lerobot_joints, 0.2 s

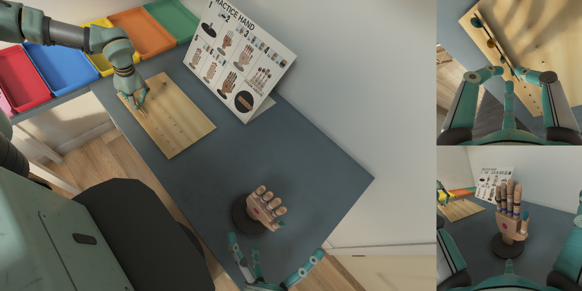R joints -26 42 -10 141 48 -12 110, 357 -145 164, 76 64 0, 56 -66 -50, 142, tips 0 -109 127, 96 55 129, -96 55 129. L joints 80 84 -102 111 -123 84 5, 350 476 50, 0 0 -100, 100 0 0, 24, tips 0 20 147, 17 -10 147, -17 -10 147. Torso joints 358. Base. Camera 199 -54 690, 38 29 -88, 75 -65 11
{"right_j1.pos": -26.1, "right_j2.pos": 41.7, "right_j3.pos": -10.5, "right_j4.pos": 140.8, "right_j5.pos": 47.7, "right_j6.pos": -12.1, "right_j7.pos": 109.5, "right_grip.pos": 100, "right_thumb_x.pos": 0.0, "right_thumb_y.pos": -109.1, "right_thumb_z.pos": 127.4, "right_index_x.pos": 95.6, "right_index_y.pos": 55.3, "right_index_z.pos": 128.6, "right_middle_x.pos": -95.6, "right_middle_y.pos": 55.3, "right_middle_z.pos": 128.6, "left_j1.pos": 80.3, "left_j2.pos": 83.7, "left_j3.pos": -101.8, "left_j4.pos": 111.2, "left_j5.pos": -123.1, "left_j6.pos": 83.7, "left_j7.pos": 4.7, "left_grip.pos": 17, "left_thumb_x.pos": 0.0, "left_thumb_y.pos": 19.9, "left_thumb_z.pos": 146.7, "left_index_x.pos": 17.3, "left_index_y.pos": -9.9, "left_index_z.pos": 146.6, "left_middle_x.pos": -17.2, "left_middle_y.pos": -9.9, "left_middle_z.pos": 146.6, "t1.pos": 358.3, "forward.pos": 0.0, "left.pos": 0.0, "turn_left.pos": 0.0}

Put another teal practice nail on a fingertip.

{"right_j1.pos": -26.1, "right_j2.pos": 41.7, "right_j3.pos": -10.5, "right_j4.pos": 140.8, "right_j5.pos": 47.7, "right_j6.pos": -12.1, "right_j7.pos": 109.5, "right_grip.pos": 100, "right_thumb_x.pos": 0.0, "right_thumb_y.pos": -109.2, "right_thumb_z.pos": 127.3, "right_index_x.pos": 95.3, "right_index_y.pos": 55.0, "right_index_z.pos": 128.9, "right_middle_x.pos": -95.3, "right_middle_y.pos": 55.0, "right_middle_z.pos": 128.9, "left_j1.pos": 79.7, "left_j2.pos": 83.7, "left_j3.pos": -102.0, "left_j4.pos": 111.2, "left_j5.pos": -123.5, "left_j6.pos": 82.7, "left_j7.pos": 5.4, "left_grip.pos": 17, "left_thumb_x.pos": 0.0, "left_thumb_y.pos": 20.0, "left_thumb_z.pos": 146.7, "left_index_x.pos": 17.4, "left_index_y.pos": -10.1, "left_index_z.pos": 146.5, "left_middle_x.pos": -16.8, "left_middle_y.pos": -10.5, "left_middle_z.pos": 146.6, "t1.pos": 358.3, "forward.pos": -0.1, "left.pos": 0.1, "turn_left.pos": 0.0}
